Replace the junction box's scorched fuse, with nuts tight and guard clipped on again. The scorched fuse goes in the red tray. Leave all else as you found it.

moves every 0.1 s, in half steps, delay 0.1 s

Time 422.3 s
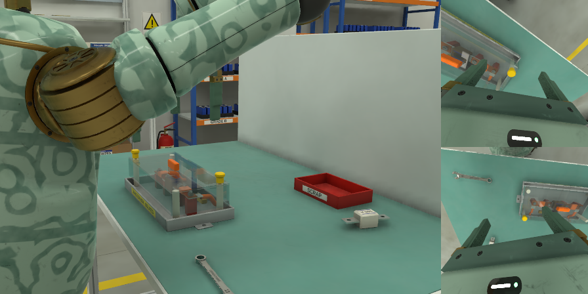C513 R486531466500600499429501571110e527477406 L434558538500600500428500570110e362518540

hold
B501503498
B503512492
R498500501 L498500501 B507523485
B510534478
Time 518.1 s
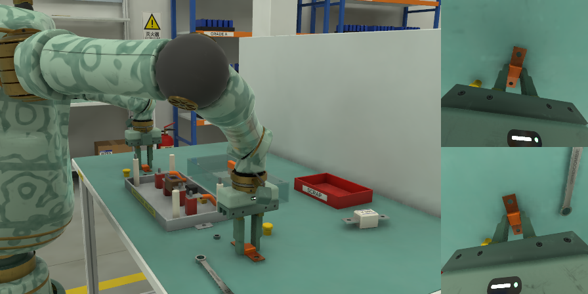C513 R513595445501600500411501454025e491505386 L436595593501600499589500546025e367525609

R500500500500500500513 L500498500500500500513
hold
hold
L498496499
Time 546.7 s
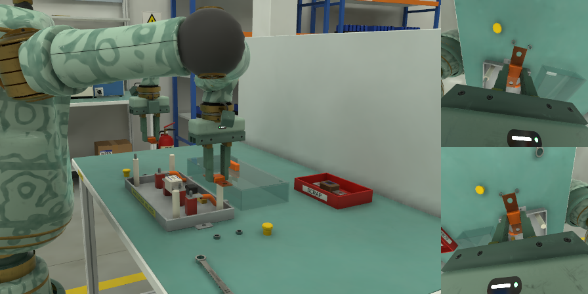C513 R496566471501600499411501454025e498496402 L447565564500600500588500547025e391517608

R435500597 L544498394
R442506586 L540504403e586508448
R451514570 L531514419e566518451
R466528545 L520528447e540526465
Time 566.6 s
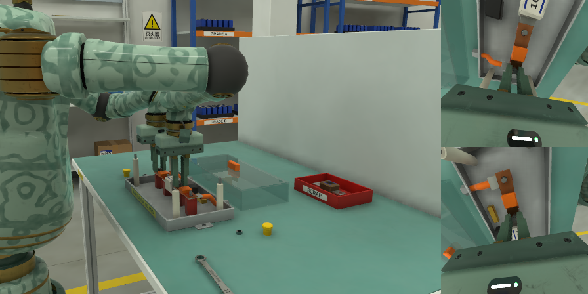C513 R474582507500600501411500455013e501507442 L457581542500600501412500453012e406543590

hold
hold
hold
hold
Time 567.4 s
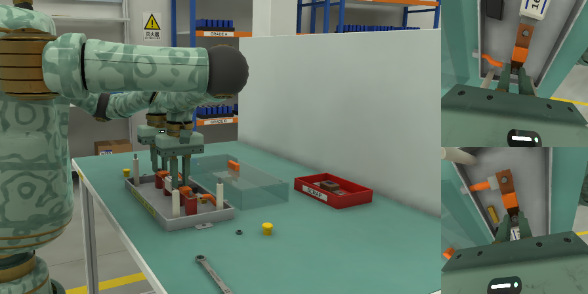C513 R474581507500600500415500448018e501508442 L457581542500600501416500446017e406542591

R500478500500394500509 L500476500498394499509
R500484500501386498500 L501484498498384499500
R500492500501384498500 L501492498500384500500e508470510
R500498500500384500500 L500496500500384500500e506476508
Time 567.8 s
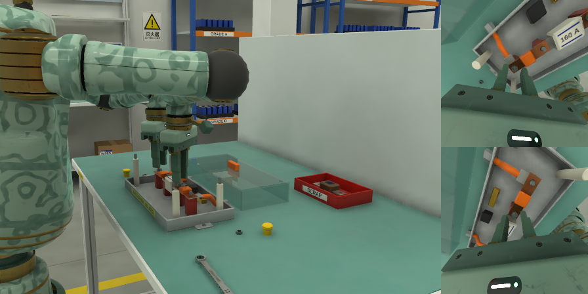C513 R475578507500600501472501404027e501510441 L457578542500600500474500403026e408535594

R500500500500384500500 L500498500498384499500
R501500498502384501500 L498500499498384499500
R499500498502384501500 L498500499499384502500
R498500499500384500500 L498498499499384502500
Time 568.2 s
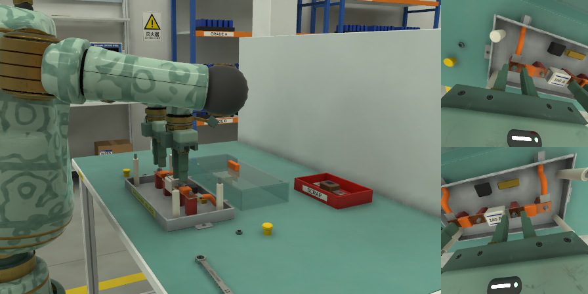C513 R475578507499600501558501418027e500516440 L456578542500600500559500420026e409529596

R500498500501384498500 L500498500500384500500e503480505
R500498500502384501500 L500500500500384500500
R498506499500384500500e491540496 L499504498500384500500
R498516499500384500500 L498514499500384500500
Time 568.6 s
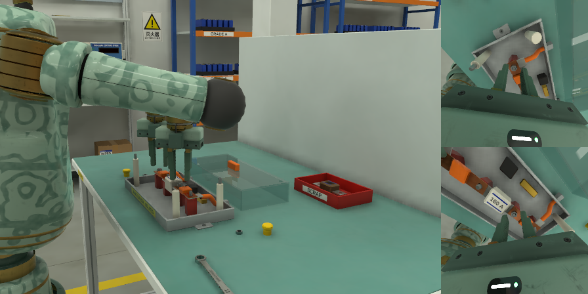C513 R475578507499600500600501506027e499524439 L456578541500600500600500507026e411522597

R498520501502410501500 L498518499500410500500
R498516501502458501500 L500516500500458500500
R498508499500490500474 L500508500500490500474
hold
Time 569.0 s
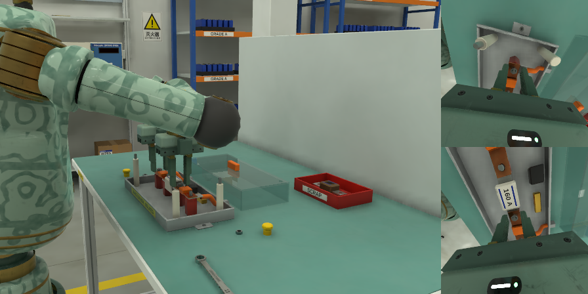C513 R474582507498600500589502545013e497530438 L456582541500600500588500547015e411522597

hold
hold
R498500499500528500500 L502500501501528498500
R498500499500574500500 L502500501501576498500
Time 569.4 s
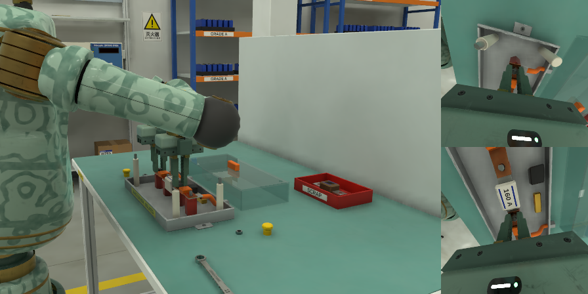C513 R474582507498600500590502543013e497530438 L456582541500600500590500544012e411522597

R498500499498606499500 L502500501500608500500e494526498
R498500499498616499500 L502500501500616500500
R498500499500616500500 L501500502501618498500
R498500499500616500500 L501500502501618498500
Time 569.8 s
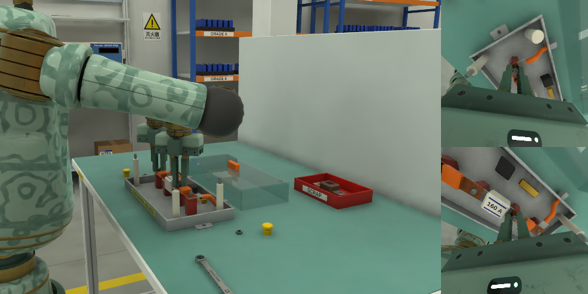C513 R475582507499600501589501455013e499523439 L456582542500600500590500457012e410527596

R498500499498616499500 L501500502500618500500
R498500499498616499500 L501500502500618500500e492530492
R498500499499616502500e503480503 L501500502501618498500
R498500499499616502500 L501500502501618498500
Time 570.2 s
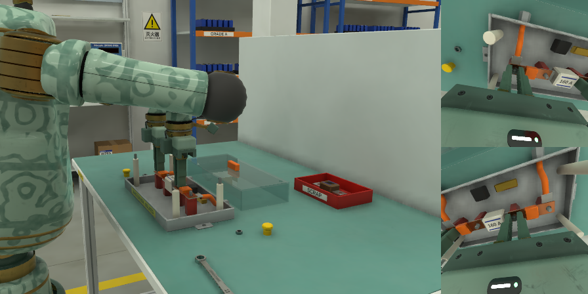C513 R475582507500600501520501402013e500518440 L456582542500600500523500403012e408533595

R498500499499616502500 L501500502501618498500
R498500499498616499500 L502502501501618498500
R498500501498616499500 L502502501500618500500
R498500501499616502500 L502502501500618500500e493530488
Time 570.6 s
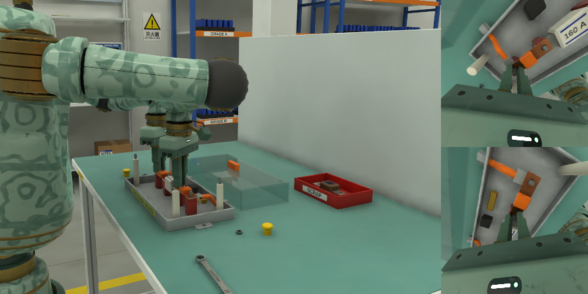C513 R475582507501600501445501416013e501513441 L457582542500600500447500415012e408536594

R498500501499590502500 L502502501501592498500
R498500501499542502500 L502502501501544498500
hold
hold
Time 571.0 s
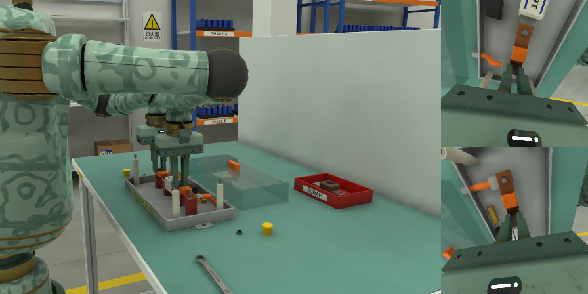C513 R474582507501600500411501455013e501509442 L457582542500600500412500453012e407540592

R498500501500500500514 L502500501500502500515
R498500501500500500505 L502500501500502500505
L500500500
hold
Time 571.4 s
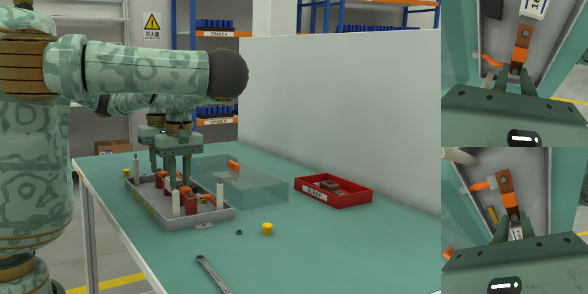C513 R474582507501600500410500456018e501509442 L458582542499600500411500454017e407540592

R501496498500490500500 L498496499501492498500
R500486500500448500500 L498486499500450500500
R500478500502406501509 L498476499500406500509
R500482500502388501500e501522490 L499480498500386500500
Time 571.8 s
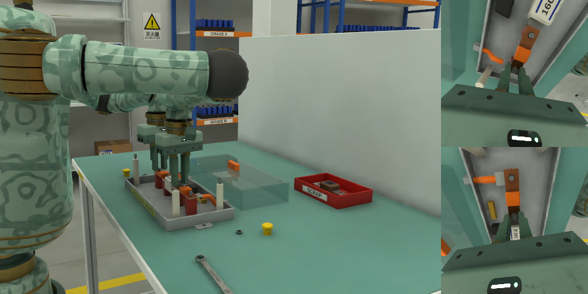C513 R474580507500600500426501433019e501509442 L457580542500600500427500432017e407538593

R498490499500384500500e500526494 L499490498498384499500
R498496499500384500500e497528495 L500496500498384499500
R500498500500384500500 L499498502500384500500
R501498498502384499500 L500498500500384500500e505478505
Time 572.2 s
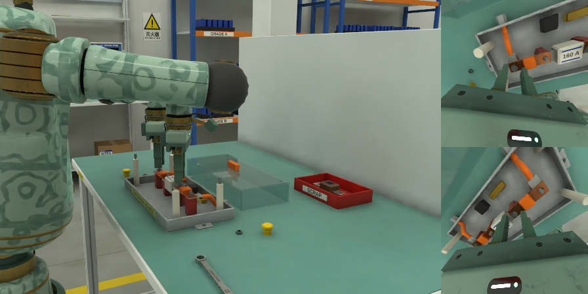C513 R474578507499600501506501400027e501514440 L457578542500600500507500400026e409530596

R498500499502384499500 L500498500500384500500
R498500499500384500500 L498498499500384500500
R500498500500384500500 L498498499500384500500
R500498500500384500500 L498498499500384500500
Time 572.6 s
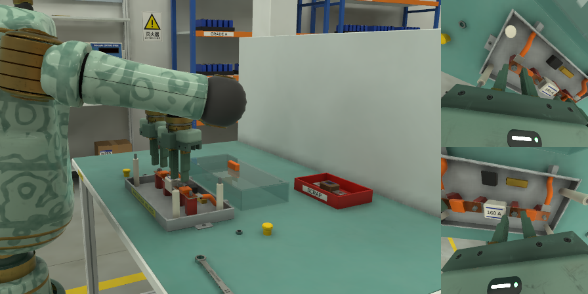C513 R475578507499600500582501442027e500520439 L456578542500600500582500443026e410524597

R500502500500384500500 L500500500500384500500e503482503
R498512501502384501500 L500510500498384499500
R498520501502392501500e485550496 L500518500498392499500
R500518500500434500500 L498516499500434500500
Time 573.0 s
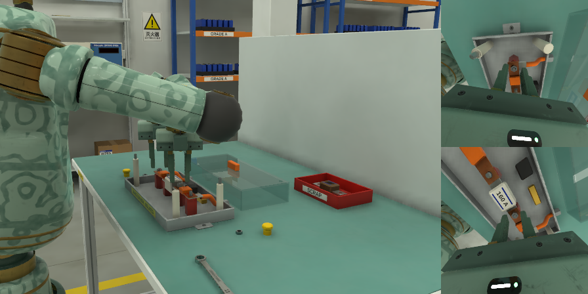C513 R474580507498600500596502527027e498527439 L456580541501600500596499528026e411520598

R501512498500478500474 L498510499500478500474
hold
L500502500
R500502500 L500502500500500500500
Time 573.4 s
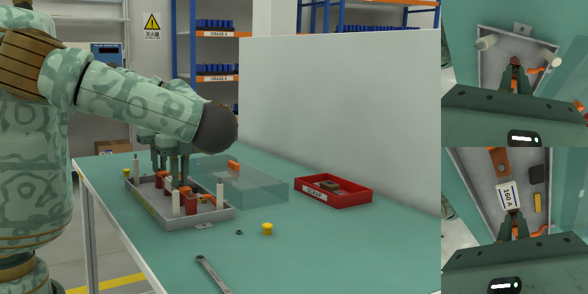C513 R474582507498600500589502545013e496532438 L456582541501600500589499547012e411520598

R500502500500508500500 L500502500500508500500
R500502500500550500500 L500502500500550500500
R500502500500594500500 L500502500500596500500
R500502500500614500500 L500502500502614501500
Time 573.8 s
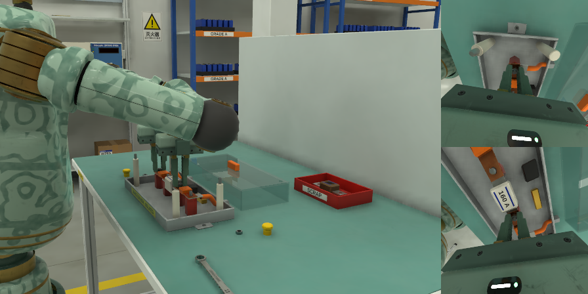C513 R475582507498600500598502520013e497531438 L456582541501600500598499522012e411521597

R498502499498618499500 L500502500500618500500
R499502498498618499500 L500502500500618500500e493530496
R499502498498618499500 L502502501500618500500
R499502498498616499500 L502502501500618500500
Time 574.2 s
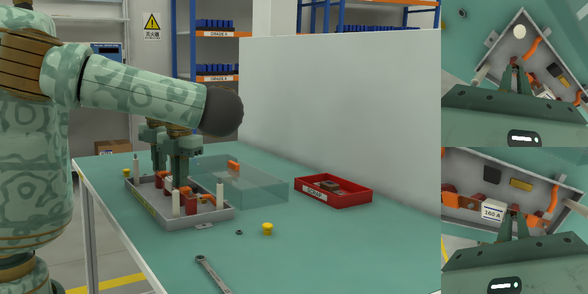C513 R475582507499600501569501428013e499523439 L456582542500600500571500430012e410527596

R499502498498616499500e503480503 L502502501501618498500
R498502499498616499500 L502502501501618498500
R498500499499616502500 L502502501501618498500
R496500499499616502500 L502502501500618500500e494530492
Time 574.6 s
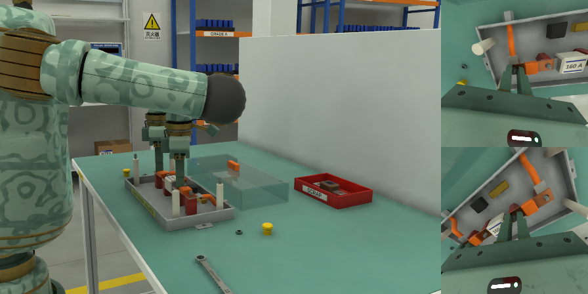C513 R475582507500600501487501401013e500518440 L457582542500600500490500401012e409531595

R496500499498616499500 L502502501500620500500
R498500499498616499500 L502502501501620498500
R498502501499608502500 L502502501501610498500
R498502501499566502500 L502502501501568498500
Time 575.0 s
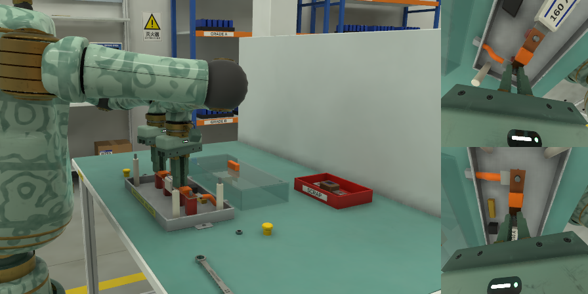C513 R474582507501600500421501438013e501514441 L457582542499600500423500437012e408535594

R498500501499522502500
hold
hold
R498500501502500501514 L502502501500502500515
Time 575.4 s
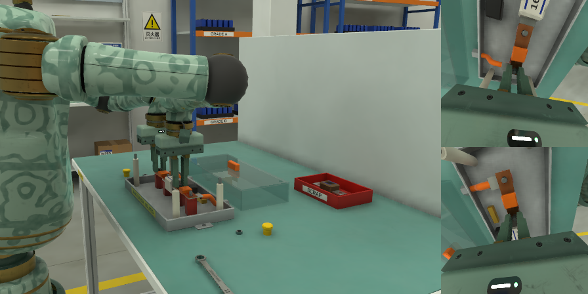C513 R474582507501600500411500455013e501512441 L457582542500600501412500453012e408537593

R498500501500500500505 L502502501500502500505
R499500502500498500500 L502502501
R500500500
R499498498500490500500 L498496499501492498500
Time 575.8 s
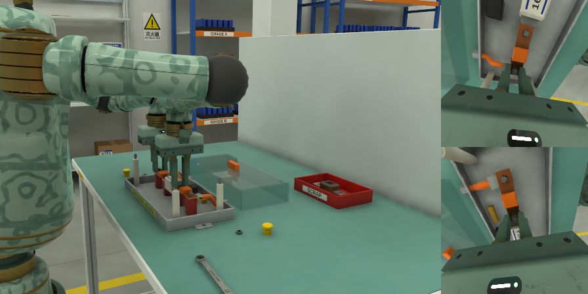C513 R474582507501600500411501455018e501512441 L458582542499600500412500453017e408537593

R500486500500450500500 L498486499501450498500
R500476500500406500509 L498478499500406500509
R500482500500388500500 L500480500498388499500e508468510
R500490500502384501500 L500488500498384499500
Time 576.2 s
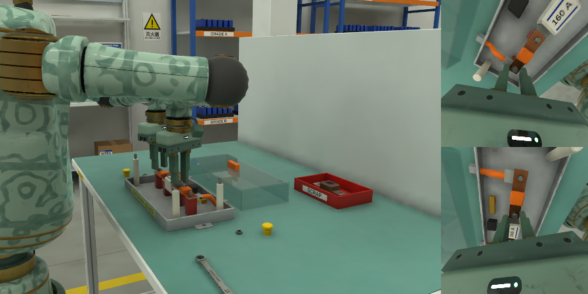C513 R474579507500600500442501418027e501512441 L457579542500600500444500417026e409533595

R500496500502384501500e498532493 L498494499500384500500
R500498500500384500500 L499496498500384500500
R500500500500384500500 L501498498500384500500
R498500499501384498500 L500500500500384500500
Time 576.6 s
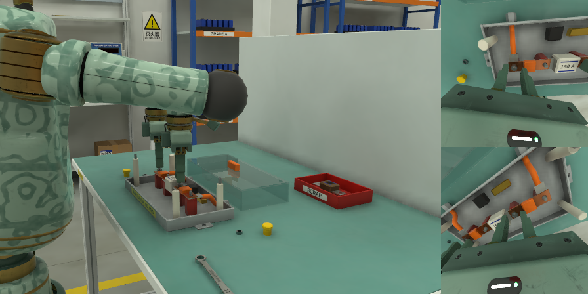C513 R475578507499600501528501404027e500518440 L457578542500600500529500404026e410527597

R498500499502384499500 L500500500500384500500
R498500499502384501500e491534496 L498498499498384499500e503480503
R500500500500384500500 L498498499498384499500
R498500499500384500500 L500500500500384500500
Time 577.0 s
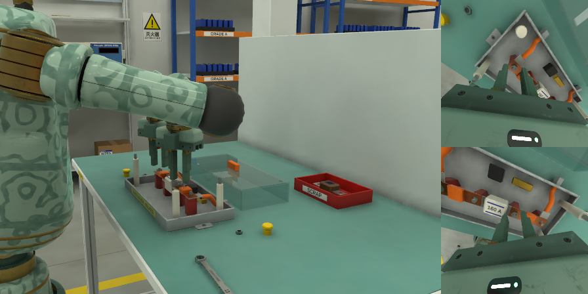C513 R475578507499600500596501472027e498526439 L456578542501600500597499474026e411520598

R498510499500384500500 L499510502499384502500
R501518498502392501500 L498520501499392502500
R501518498500432500500 L498518501500434500500
R501512498501478498474e492520498 L498512499500478500474
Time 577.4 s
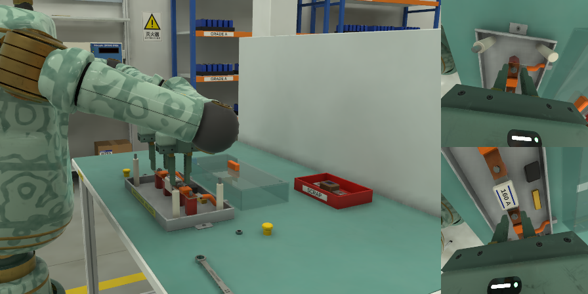C513 R475581507498600499590502544027e496533438 L456581541500600500589500545026e412517598

R498504499
hold
hold
R498500499500508500500 L502500501501508498500
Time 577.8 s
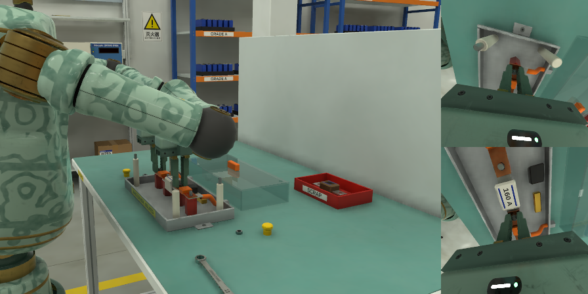C513 R475582507499600500589501545013e496534438 L456582541500600500588500547012e412517598

R498500499499550502500 L502500501501550498500
R498502499499594502500 L502500501500594500500e494524498
R498502499500612500500 L502500499500614500500
R500502500500616500500 L501500498501618498500
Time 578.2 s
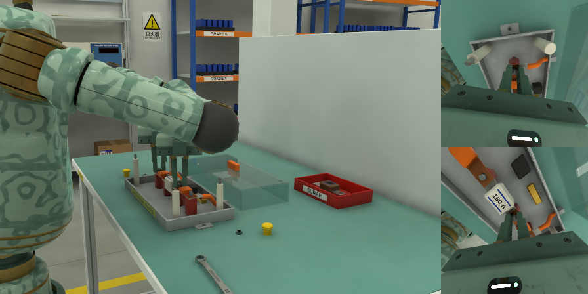C513 R475582507499600501599501487013e497530438 L456582542500600500599500489012e411521597

R500502500500616500500 L501500498501618498500
R500502500498616499500e505480503 L501500498500618500500
R500502500498616501500 L501500498500618500500
R500502500500616500500 L500500500500618500500
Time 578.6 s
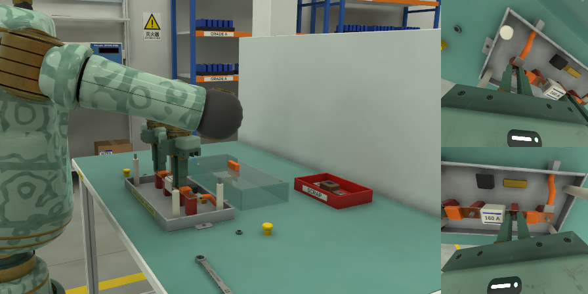C513 R475582507499600501561501421013e498526438 L456582542500600500562500422012e410524597

R500502500500616500500 L500500500500616500500e493528496
R500502500498616499500 L500500500500616500500
R500502500498618499500 L500500500500616500500
R500502500498618499500 L500500500500616500500
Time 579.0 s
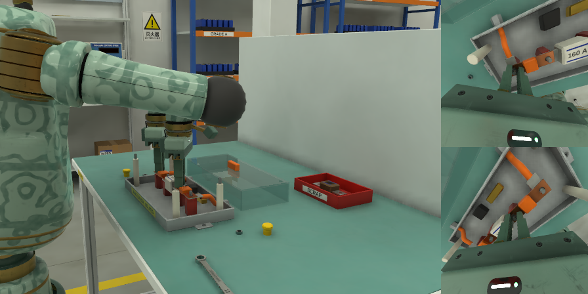C513 R474582507500600501465501406013e500519440 L457582542500600500467500406012e409531596

R500502500498616499500 L499500502500616500500
R500502500500608500500 L499500502500608500500
R500502500500566500500 L499500502500566500500e495518495
R500502500499522502500 L499500502500522500500
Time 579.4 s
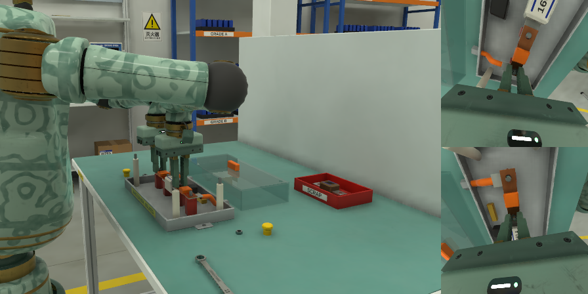C513 R474582507501600501413501452013e500514441 L457582542500600500414500450012e408534595

hold
hold
R500502500500498500515 L499500502500500500515
R500502500500498500505 L499500502500500500505
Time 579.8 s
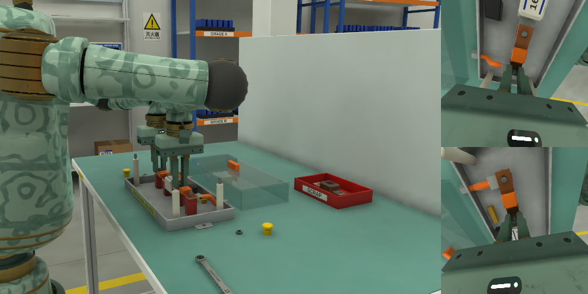C513 R474582507500600501410500455013e501514441 L457582542500600500411500454015e408535594

L499500502
hold
R498496499500492500500 L500496500500490500500
R498486499500450500500e499510498 L500486500500450500500
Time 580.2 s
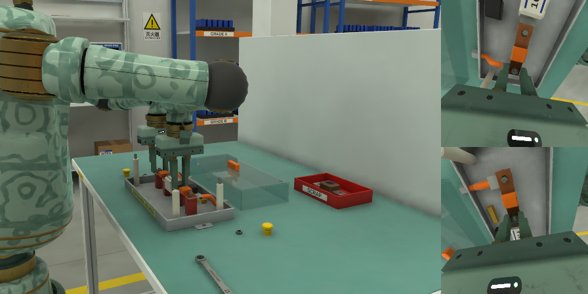C513 R474582507500600500411500454018e501514441 L457582542500600500412500453024e407535594

R500478500500406500509 L500476500502406499500
R500482500500388500500 L499480498500386500509
R498490499500384500500 L500488500500384500500
R498496499501382498500 L500494500500384500500
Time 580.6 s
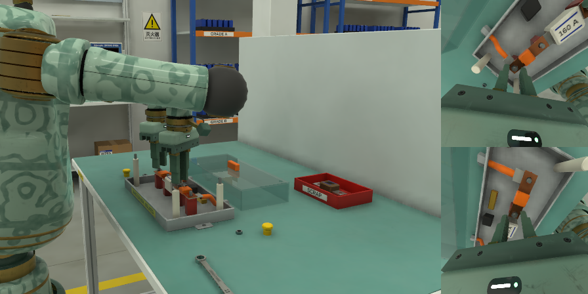C513 R474579507500600500462500408027e500516440 L457579542500600500463500407026e409529596

R501500498502384499500 L500496500500382500500
R500498500502384501500 L499498498500384500500e503482505
R498498499500384500500 L499498498498384499500
R498500499500384500500e492534498 L500498500498384499500
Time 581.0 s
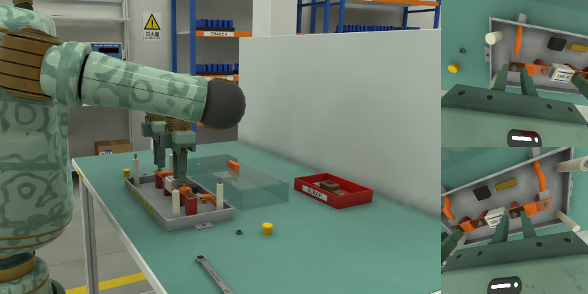C513 R475578507499600501549501413027e499522439 L456578542500600500550500413026e411523597

R500500500500384500500 L500500500500384500500
R500500500502384501500 L500500500500384500500
R500502500502384501500 L498500499500384500500
R500510500501384498500 L498510499500384500500
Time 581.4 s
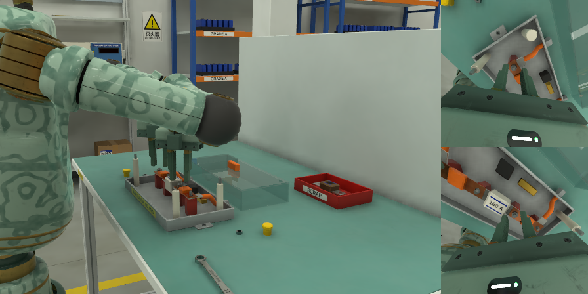C513 R475579507498600500599502483027e498529439 L456578542501600500599499485026e412517598

R500518500501392498500e482544497 L501518498500392500500
R498518499500434500500 L501516498498434501500
R498512499500478500474 L499510498498478499474
L498506499500496500500
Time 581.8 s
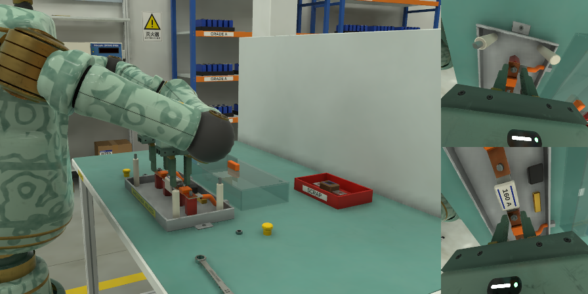C513 R475582507499600499589501545027e494537438 L456582541501600500588500547024e412515597

R498500499
hold
hold
hold
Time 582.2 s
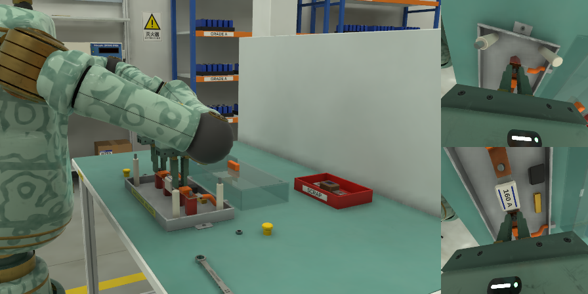C513 R474582507499600500589501545013e494537438 L456582541500600500588500547012e412515597

R500500500500508500500 L500500500500506500500
R500500500500546500500 L500500500500534500500
R500500500500586500500 L500500500500564500500
R500500500500604500500 L500500500500576500500
